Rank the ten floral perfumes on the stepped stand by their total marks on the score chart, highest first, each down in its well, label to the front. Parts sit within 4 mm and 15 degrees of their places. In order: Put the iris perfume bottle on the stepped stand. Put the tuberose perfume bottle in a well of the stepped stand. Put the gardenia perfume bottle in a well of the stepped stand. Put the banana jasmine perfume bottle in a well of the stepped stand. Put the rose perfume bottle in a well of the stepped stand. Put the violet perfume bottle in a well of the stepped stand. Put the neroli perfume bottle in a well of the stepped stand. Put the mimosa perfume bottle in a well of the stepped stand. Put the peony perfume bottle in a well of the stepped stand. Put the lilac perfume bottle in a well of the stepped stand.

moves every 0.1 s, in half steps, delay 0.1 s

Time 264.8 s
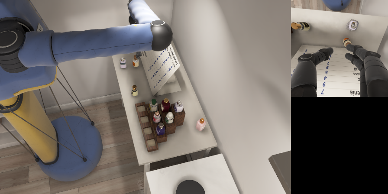C557 R486824549500600499473501596037t500470677i515529678m485529678e510696455

R493546532
R494550515e494536515
R495546507e495532509
R496540503e497528505
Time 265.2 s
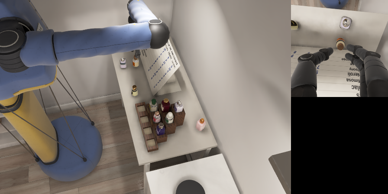C557 R485833555500600499473501596037t500470677i515529678m485529678e508703461

R496534501e498524500
R498526500
R498522502
R496514503
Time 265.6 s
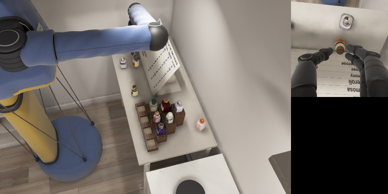C557 R485841555500600500473500596037t500470677i515529678m485529678e507708462

R498506502
hold
hold
hold
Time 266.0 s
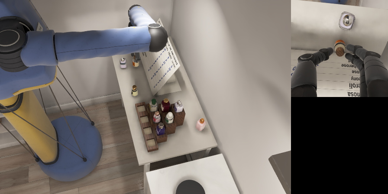C557 R485842555500600500473500596037t500470677i515529678m485529678e507708462

R498498500t500509500i500492500m500491500
R498500498t500512500i500488500m500487500
Rt500508500
Rt500504499i500497500m500496499
Rt500508497i500496498m500495498
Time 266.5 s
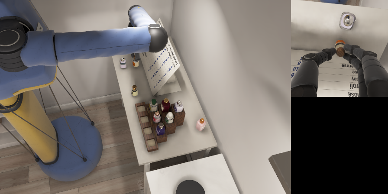C557 R485843555500600500473500596018t500479677i515519678m485519679e507709461

R498498500t500513495i500493497m500492496
Ri500492497
Ri500492497m500491497
hold
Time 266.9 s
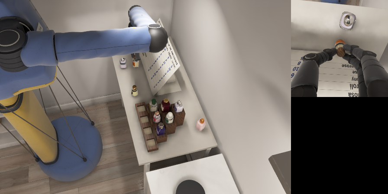C557 R485843554500600500473500596015t500482676i515519678m485518678e507709461

hold
hold
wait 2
R498490500
R498482500
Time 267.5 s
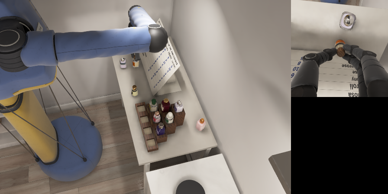C557 R485842554500600500473500596014t500482676i515519677m485518678e508708461

R498470500
R500460500
R500444500
R499434496e506456487
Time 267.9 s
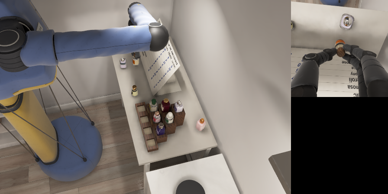C557 R485835554500600500473500596014t500482676i515519677m485518678e508704459

R502424486e506448477
R505424469e510450462
R511434445e514454437
R514458423
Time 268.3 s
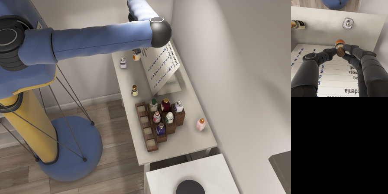C557 R487820547501600500473500596014t500482676i515519677m485518678e510693451

R521470416500502500500
R520490412e508486412
R520494412
R518492412
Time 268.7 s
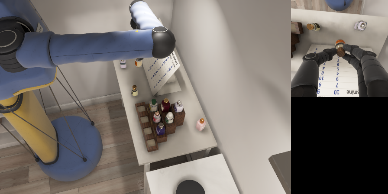C557 R491816528501600501474499596014t500482676i515519677m485518678e512689431

R516494410498502500500
R516496408e495496408
R513498407e492492410
R509502407e489496407
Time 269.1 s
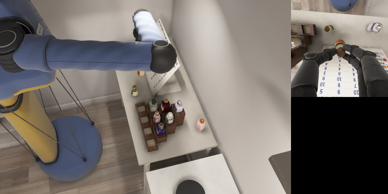C557 R495816506501600500475500597014t500482676i515519677m485518678e511687411

R507504408e485500407
R505508408e482502402
R504506412
R501510417
